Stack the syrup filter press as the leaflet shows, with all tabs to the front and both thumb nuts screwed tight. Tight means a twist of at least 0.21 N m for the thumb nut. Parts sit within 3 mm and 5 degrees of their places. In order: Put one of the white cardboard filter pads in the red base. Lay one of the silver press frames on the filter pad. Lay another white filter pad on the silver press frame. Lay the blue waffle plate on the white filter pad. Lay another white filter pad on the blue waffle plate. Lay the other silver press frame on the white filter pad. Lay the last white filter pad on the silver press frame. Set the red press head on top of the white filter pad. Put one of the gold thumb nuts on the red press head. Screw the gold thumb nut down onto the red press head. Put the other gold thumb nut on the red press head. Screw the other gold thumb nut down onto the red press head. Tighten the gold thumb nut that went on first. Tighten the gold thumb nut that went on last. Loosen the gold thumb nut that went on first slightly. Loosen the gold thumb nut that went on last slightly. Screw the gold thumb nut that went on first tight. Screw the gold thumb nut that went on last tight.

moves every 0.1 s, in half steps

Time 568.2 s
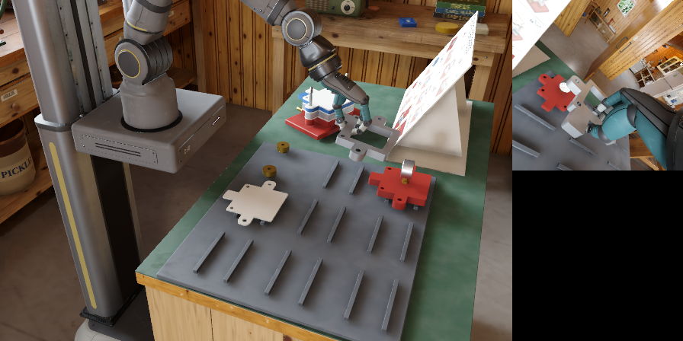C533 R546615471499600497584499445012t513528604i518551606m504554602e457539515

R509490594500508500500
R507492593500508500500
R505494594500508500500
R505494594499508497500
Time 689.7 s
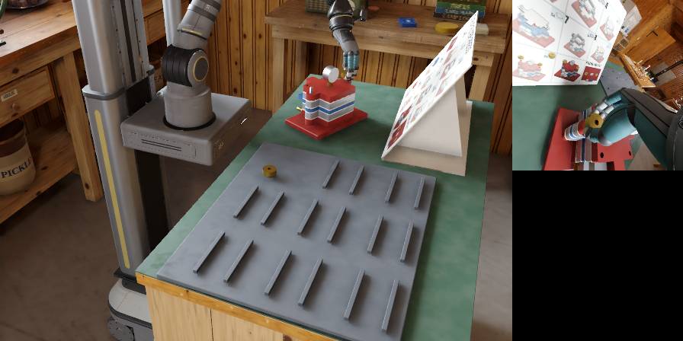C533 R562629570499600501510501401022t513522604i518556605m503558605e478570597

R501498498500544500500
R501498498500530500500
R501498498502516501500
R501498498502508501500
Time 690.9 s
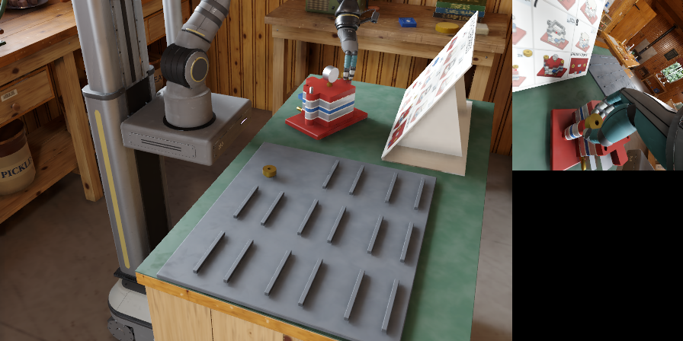C533 R562629569499600501488501401026t513520604i518558606m503559606e484575599

Rt500497500i500503500m500503500
Rt500491500i500509499m500508499
Ri500509499
Rm500505500
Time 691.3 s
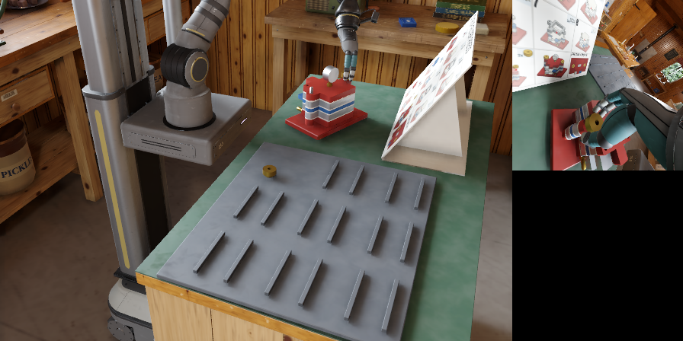C533 R562629570499600501488501401042t513513604i518566605m503567605e484575599

Ri500503500
hold
hold
R499498497500492500500e491498505
R499498497500482500500
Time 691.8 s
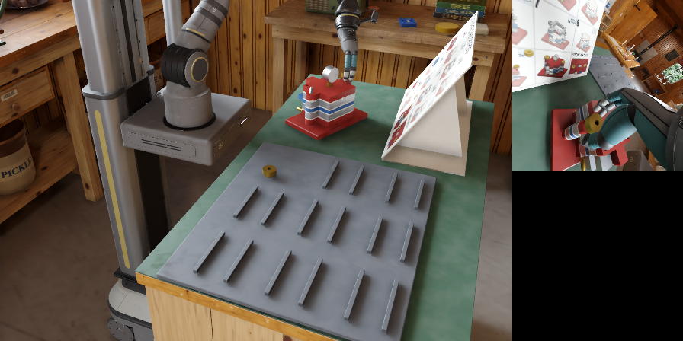C533 R562629570499600501488501401044t513511604i518568605m503568606e484575599

R498498499500464500500
R498500499500448500500
R498500499500432500500
R498500499500418500500
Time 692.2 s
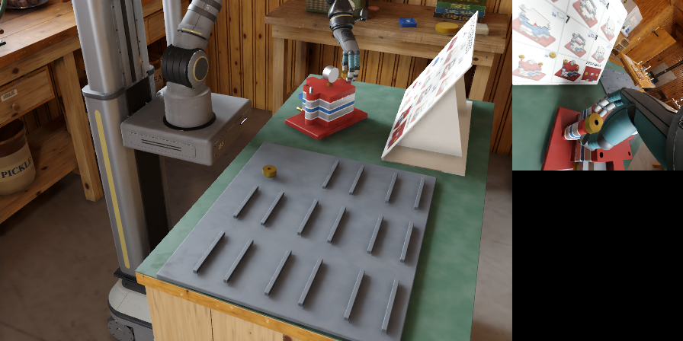C533 R562629570498600501521501402044t513511604i518568605m503568606e477570597

R497498501500410500500
R497500501501406498500
R499500502501406498500
R500502500500406500500
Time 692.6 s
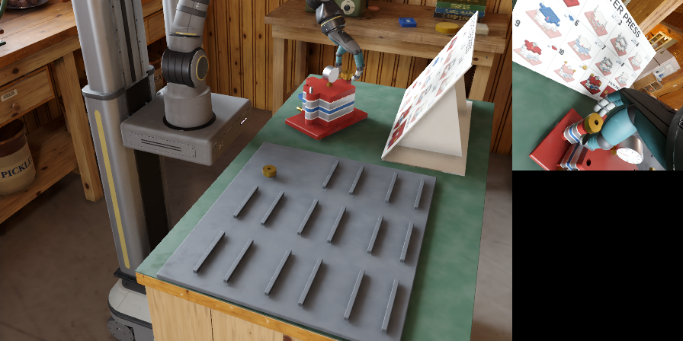C533 R562629571498600500570501428044t513511604i518568605m503568606e467561584

R498500499500406500500
R499500497500406500500
R497498497503408499500
R497498497502412501500
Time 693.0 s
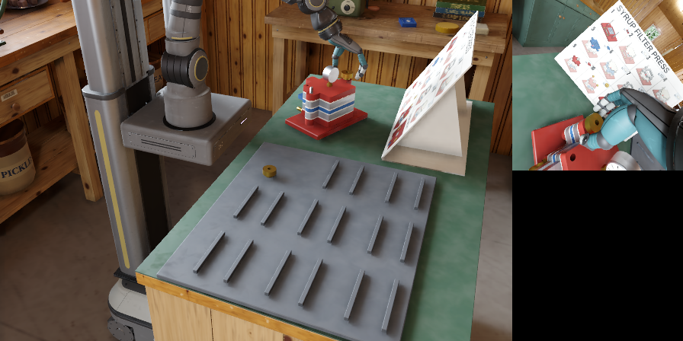C533 R562629571498600499595501470044t513511604i518568605m503568606e461558570

R497498497500416500500
R497498497500416500500
R500498496500416500500
R501498498501412498500
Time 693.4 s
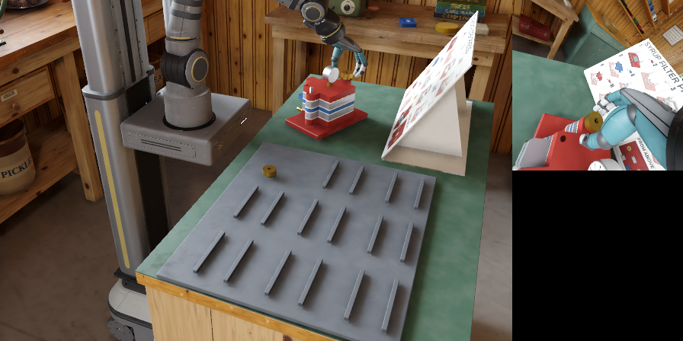C533 R561629571498600498597503524044t513511604i518568605m503568606e462558570

R503498499502408496500
R501498498503404497500
R501498498503402499500e584530532
R499500497502402501500
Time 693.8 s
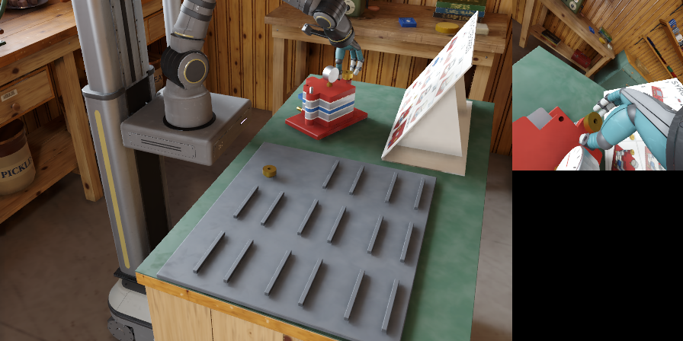C533 R560629571500600498569501572044t513511604i518568605m503568606e473561575

R498500499500404500500
R499500497502404501500
R499500497502406501500
R499502497502406501500e578552491
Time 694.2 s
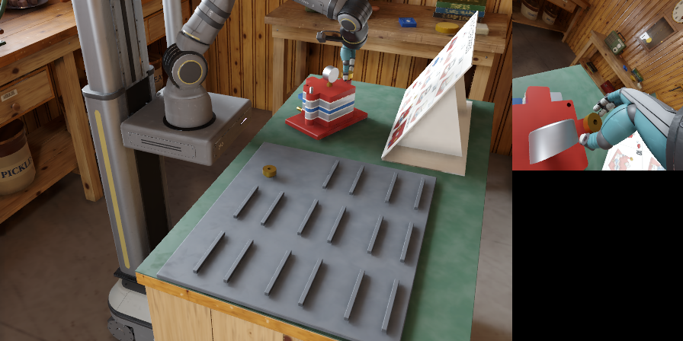C533 R560628570501600498519501598044t513511604i518568605m503568606e487568576

R497500497500406500500
R497500497500412500500
R500500496500422500500
R500500496502440501500
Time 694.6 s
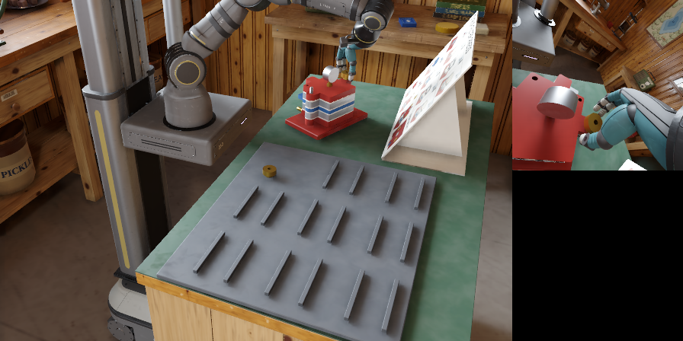C533 R560629570502600499469501595044t513511604i518568605m503568606e498577574

R499500497501456503500
R499500497499474502500
R499500497500488500500
hold
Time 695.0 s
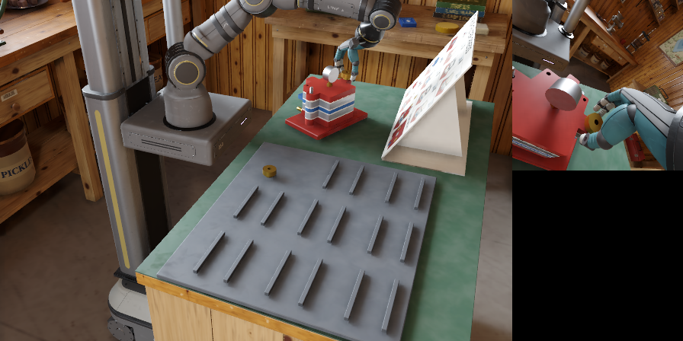C533 R560629570501600500454501589044t513511604i518568605m503568606e502580573

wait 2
R500498500t500503500i500497500m500497500
Rt500506500i500495500m500495500
Ri500495500m500495500
Rt500505500i500495500m500494500
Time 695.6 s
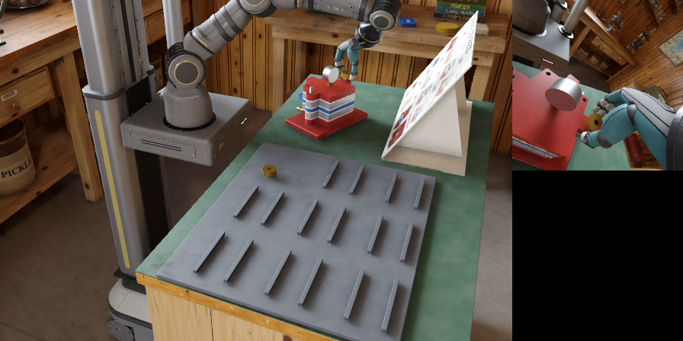C533 R560629570501600500454501589036t513515604i518564605m503564606e501580573

Rt500504500i500495500m500494500
Rt500504500i500495500m500494500
Rt500504500i500495500m500494500
Rt500504500i500495500m500499499
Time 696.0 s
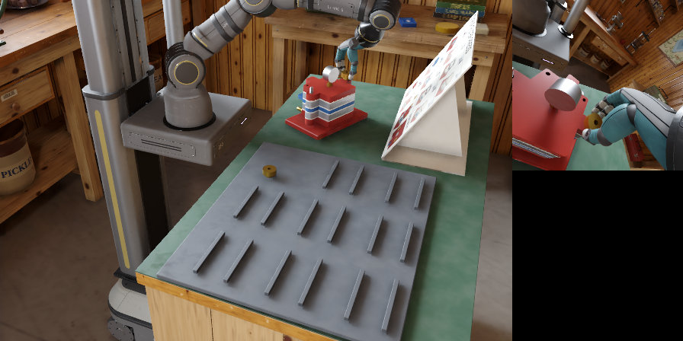C533 R560629570501600500454501589027t513519605i518559605m503558606e501580573

R499500497500502500500t500499500i500499500m500498499
R499500497500508500500t500507498i500496499m500496498
R501500498500518500500t501515496i499491497m500493498
R501500498500530500500
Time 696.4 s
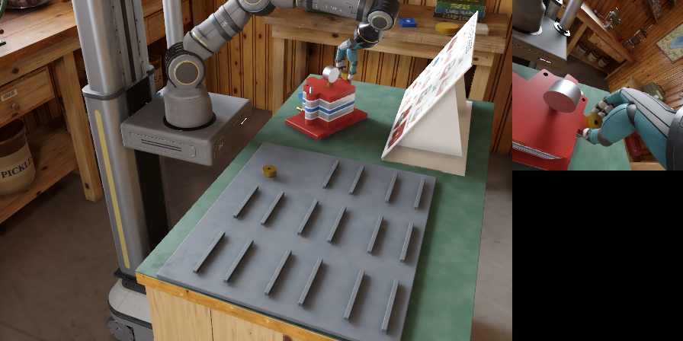C533 R560629570501600500458501591025t512520604i518557605m503558605e501579573

R501498498500542500500
R499498497500554500500m501493498
R499498497500562500500
R498500499500568500500t502515496i500491498
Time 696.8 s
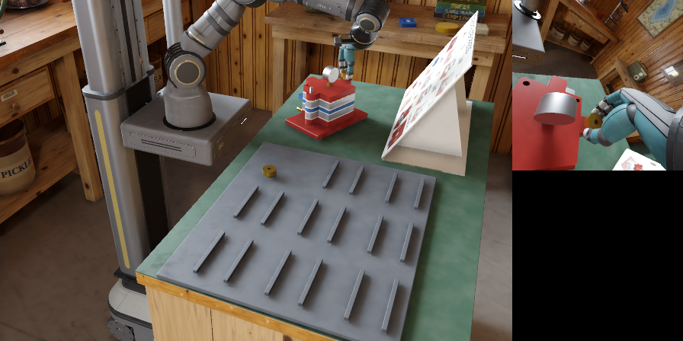C533 R560629570501600499490501600025t512520604i518557605m503558605e496574573

R498500499500570500500t502517495i500489497m500492497
R498500499500570500500t503518495e446462513
R498500499500568500500t503519495i499488497m500491498
R501500498500568500500
